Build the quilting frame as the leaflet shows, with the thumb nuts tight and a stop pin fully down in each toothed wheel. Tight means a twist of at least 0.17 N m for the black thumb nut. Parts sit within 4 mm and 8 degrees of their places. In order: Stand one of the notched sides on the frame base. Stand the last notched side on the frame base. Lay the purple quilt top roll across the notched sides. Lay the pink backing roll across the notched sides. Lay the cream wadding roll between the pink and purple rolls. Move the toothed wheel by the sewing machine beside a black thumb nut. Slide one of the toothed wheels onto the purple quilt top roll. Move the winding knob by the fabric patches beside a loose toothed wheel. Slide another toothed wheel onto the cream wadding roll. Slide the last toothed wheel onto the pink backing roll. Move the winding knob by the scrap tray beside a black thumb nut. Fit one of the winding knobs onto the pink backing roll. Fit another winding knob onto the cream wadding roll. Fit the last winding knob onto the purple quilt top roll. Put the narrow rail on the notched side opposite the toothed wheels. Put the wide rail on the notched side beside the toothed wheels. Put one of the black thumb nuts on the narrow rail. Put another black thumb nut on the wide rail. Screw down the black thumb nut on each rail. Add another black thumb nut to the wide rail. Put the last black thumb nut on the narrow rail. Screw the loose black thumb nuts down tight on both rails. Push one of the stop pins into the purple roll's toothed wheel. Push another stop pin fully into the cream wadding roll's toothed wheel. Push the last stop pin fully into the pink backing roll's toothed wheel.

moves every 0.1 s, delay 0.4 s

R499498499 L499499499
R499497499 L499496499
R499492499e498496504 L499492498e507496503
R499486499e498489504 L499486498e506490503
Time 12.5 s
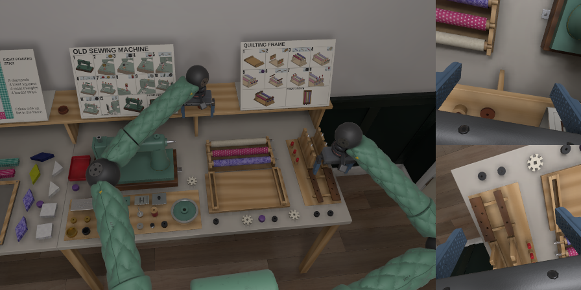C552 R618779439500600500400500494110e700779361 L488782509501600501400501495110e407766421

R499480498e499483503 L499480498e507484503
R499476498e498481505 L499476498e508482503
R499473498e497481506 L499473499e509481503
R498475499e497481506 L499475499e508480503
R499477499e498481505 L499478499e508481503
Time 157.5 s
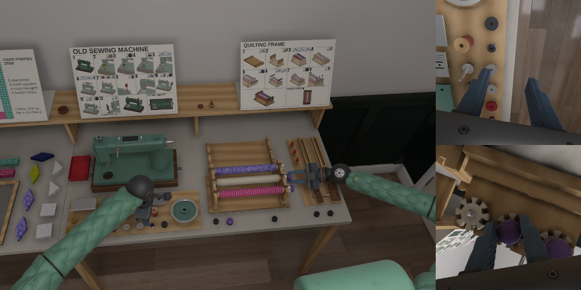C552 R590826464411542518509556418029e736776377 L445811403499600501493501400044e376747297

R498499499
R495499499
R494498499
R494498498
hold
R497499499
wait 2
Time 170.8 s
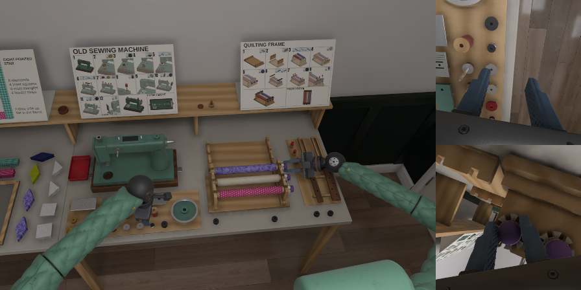C552 R587826479411542518510556418028e727790381 L445811403499600501493501400044e376747297

hold
R499499498
R501499498
R504499499
R505499499
R504498499
hold
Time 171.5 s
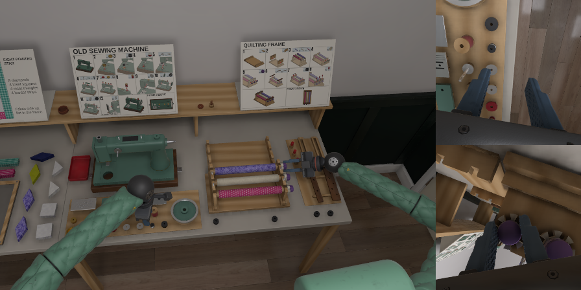C552 R586826479411542518509556418028e727789381 L446811403499600501493501400044e376747297

hold
hold
hold
R499499499
R498499498500500501514
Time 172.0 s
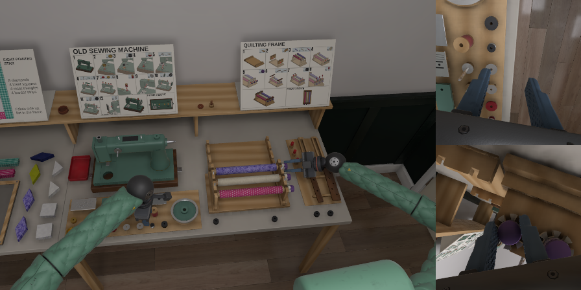C552 R587826479411542518510556418028e727790381 L445811403499600501493501400044e376747297

R499498498500500501510
R500498498500500500500
hold
hold
hold
R511499500
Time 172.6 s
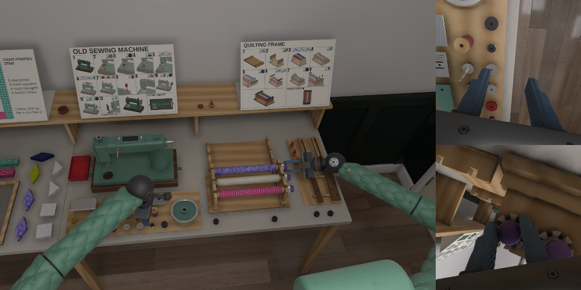C552 R587826478411541518509556418034e727790381 L445811403499600501493501400044e376747297

R521499501501499499500
R525499498502495495500
R521500495504491491500
R518501493505488488500
R515502492505487487500
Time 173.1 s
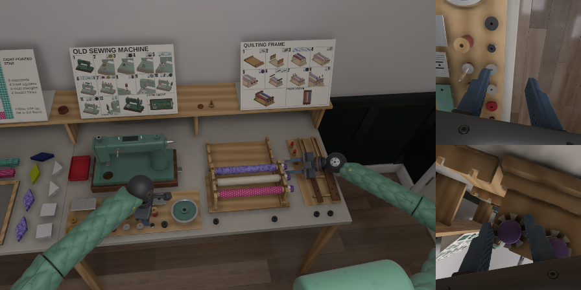C552 R589826478411542518509556418038e728790380 L445811403499600501493501400044e376747297

R514501492505488487500
R514501492506487487500
R515501492506487487500
R515502492505487487500
R515502492505487486500
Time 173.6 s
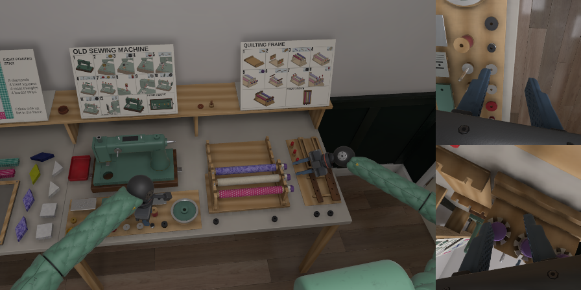C552 R599827476418557506535558427038e730784379 L445811403499600501493501400044e376747297

R514502493506487486505
R513502492506487487500
R513502493506487487500e494488511
R513501493505488486497
R513501493505487486500
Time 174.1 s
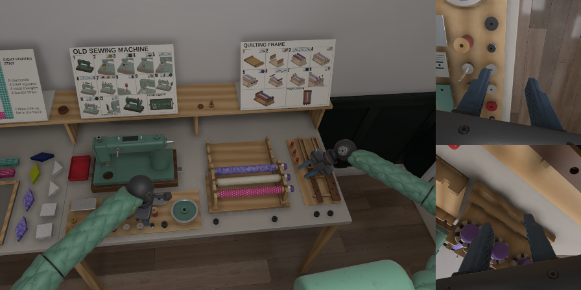C552 R606829472434575495564553445038e730777382 L445811403499600501493501400044e376747297

R512501493506487487500
R512500493506487487500
R512500494505488487500
R513501494505487486500
R513501494506487486500
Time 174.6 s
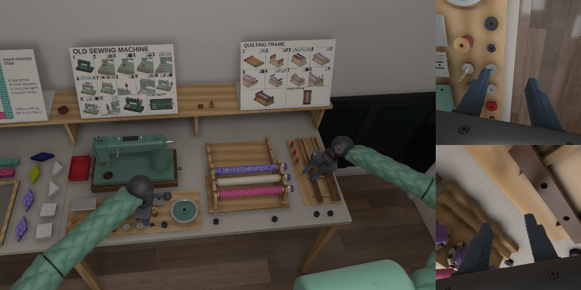C552 R613831468456590491586539468040e729771386 L445811403499600501493501400044e376747297

R513499495506487487504
R513498495505488487500
R512499495505488488500
R509499496504491490500
R507499496503494493497
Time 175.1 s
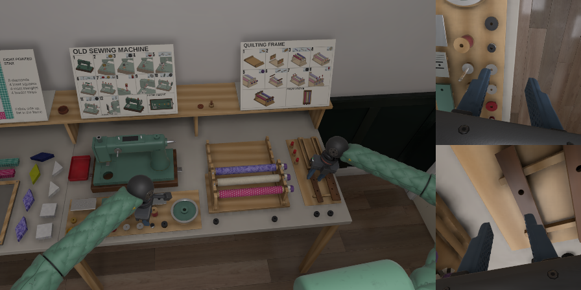C552 R619832465481598494598518493040e728766389 L445811403499600501493501400044e376747297

hold
hold
R501498499500500500500
hold
hold
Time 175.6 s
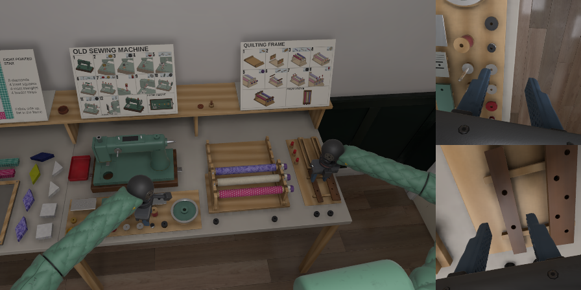C552 R623832463499600499599501511041e727763390 L445811403499600501493501400044e376747297

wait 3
R501508500500500500503
R501517500500500500495
R501524499
R501526498501499500500e495509503
R500521498
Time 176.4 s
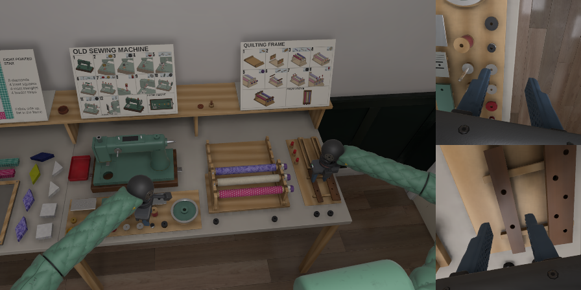C552 R623832463500600499599500511041e727763390 L445811403499600501493501400044e376747297

R500514499
R500507499
hold
R501500500
R501499500500500500464
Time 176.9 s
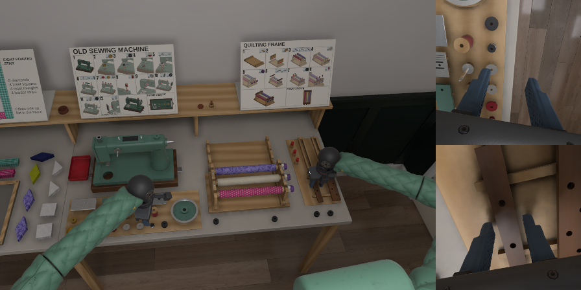C552 R623845463500600500599500512036e726766391 L445811403499600501493501400044e376747297

hold
hold
hold
hold
hold
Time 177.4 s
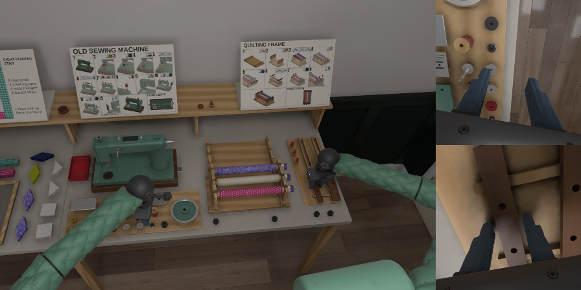C552 R623846463500600500599500512035e726768391 L445811403499600501493501400044e376747297

R499490499
R496481499
R486470498
R476464496
R470459495
R469460495e482488519
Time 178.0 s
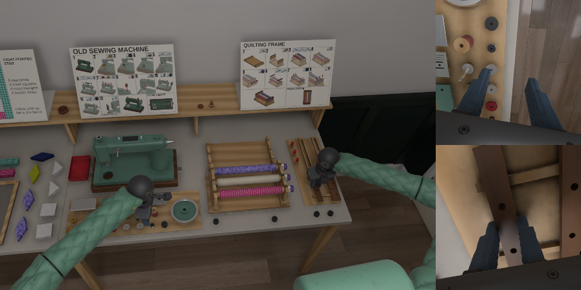C552 R623843463500600500599500512023e726767391 L445811403499600501493501400044e376747297

R465463497e476488523
R462467499
R457471499
R455475498
R453478496
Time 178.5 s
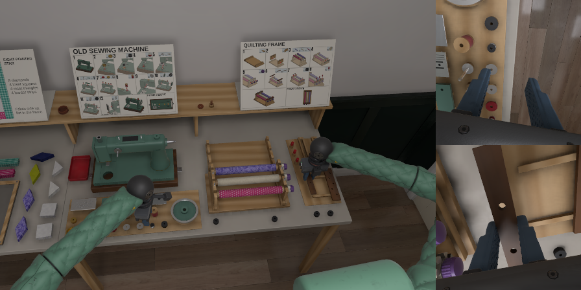C552 R609825461500600500599500511023e720762397 L445811403499600501493501400044e376747297

R452481494
R452486495e457498525
R450490497500501501500e456496524
R451495497e455499522
R453498497e456505519
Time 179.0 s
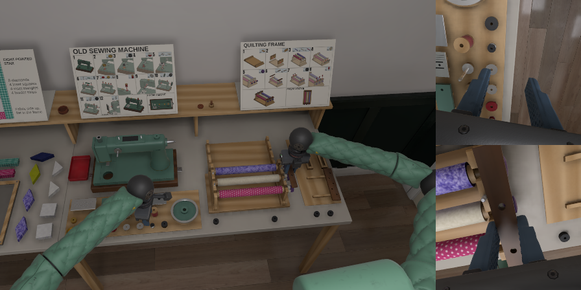C552 R584811460500600500599500512023e704758410 L445811403499600501493501400044e376747297

R453500496e453505518
R452502495e453506516
R450504493
R452505493
R452506493
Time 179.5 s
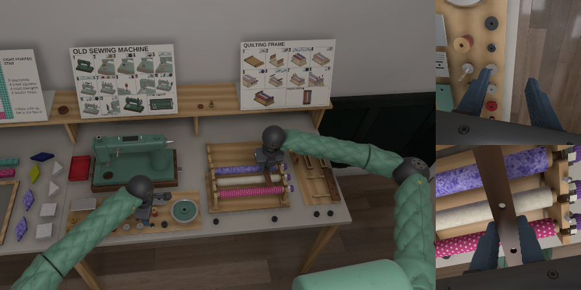C552 R558808459500600499599500511023e682756421 L445811403499600501493501400044e376747297

R452506492
R452505494
R455503496
R465502496
R479500496
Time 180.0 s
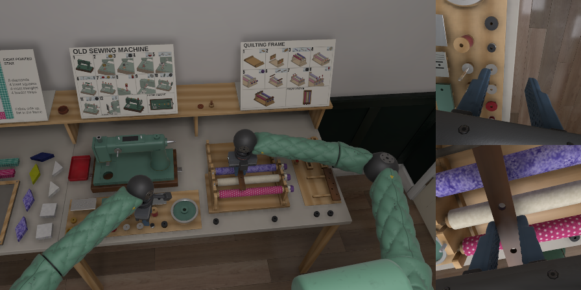C552 R531812455500600499599500511023e658759428 L445811403499600501493501400044e376747297

R491499497
hold
hold
hold
hold
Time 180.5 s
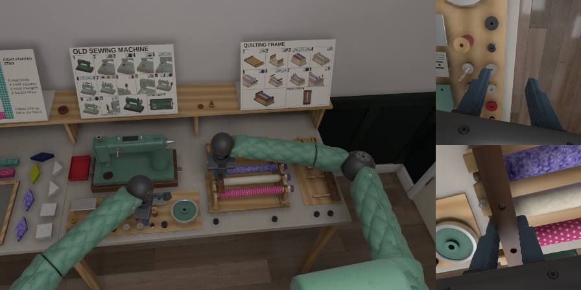C552 R512814454500600499599500511023e638760431 L445811403499600501493501400044e376747297

R493500499
R486501499500499500500
R486503498
R492503499
R498503499
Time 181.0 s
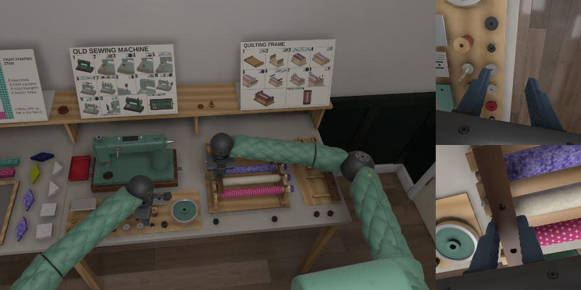C552 R511814453500600500599501511023e637760431 L445811403499600501493501400044e376747297

R502502499
R502501500
R500500500
R499500499
R500501499
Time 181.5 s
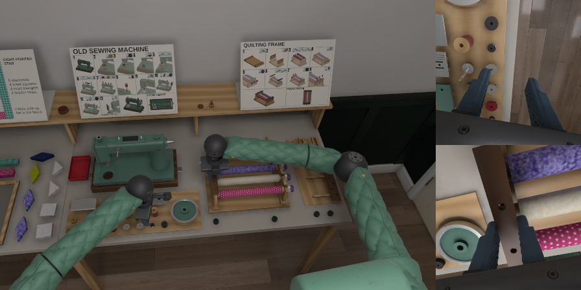C552 R506816453500600499599500512023e632761431 L445811403499600501493501400044e376747297

R501501499
R502501499
hold
hold
hold
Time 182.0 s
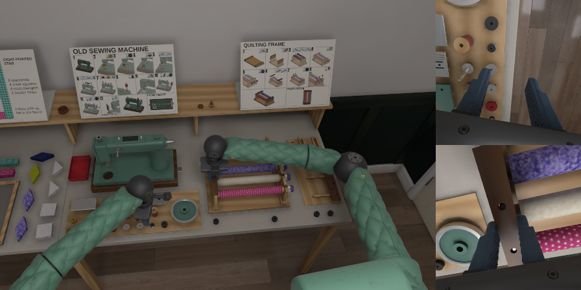C552 R506817453500600500599500512023e632762430 L445811403499600501493501400044e376747297

R501501499
R502503499
R502504499
R502503499500500500514
R502501499500500500513
hold
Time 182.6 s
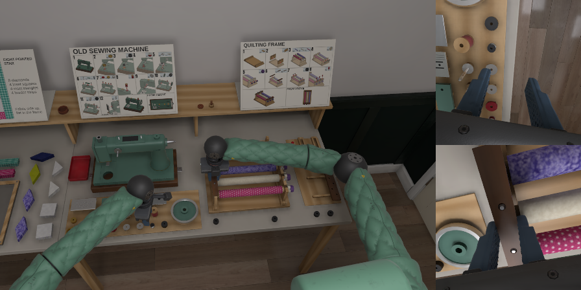C552 R506819453500600500599500512023e632762430 L445811403499600501493501400044e376747297

hold
hold
hold
hold
hold
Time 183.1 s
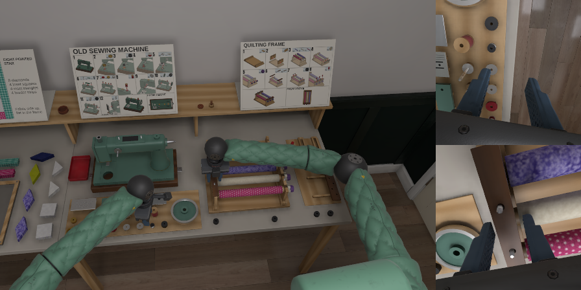C552 R507820453500600499599500512036e632763430 L445811403499600501493501400044e376747297

R501488499
R504477500
R518473501
R534475501
R546478501500501500500
R550481501500501500504
R553485501
R553489501
